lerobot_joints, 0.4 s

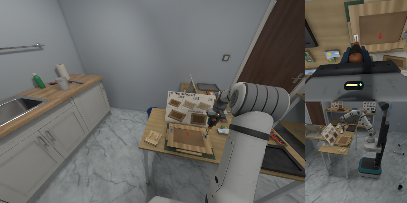R joints 17 31 91 0 58 -15, 610 -165 988, 0 0 -100, 4 100 0, 32. Torso joints 480. Base. Camera 11 166 1531, 82 15 -55, 18 -98 0
{"j1.pos": 16.8, "j2.pos": 31.1, "j3.pos": 90.6, "j4.pos": 0.3, "j5.pos": 58.3, "j6.pos": -14.8, "grip.pos": 30, "t1.pos": 480.0, "forward.pos": 0.0, "left.pos": 0.0, "turn_left.pos": 0.0}

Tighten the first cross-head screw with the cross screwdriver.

{"j1.pos": 16.8, "j2.pos": 31.3, "j3.pos": 90.7, "j4.pos": 0.3, "j5.pos": 58.0, "j6.pos": -14.8, "grip.pos": 1, "t1.pos": 479.9, "forward.pos": -0.2, "left.pos": 0.0, "turn_left.pos": 0.0}
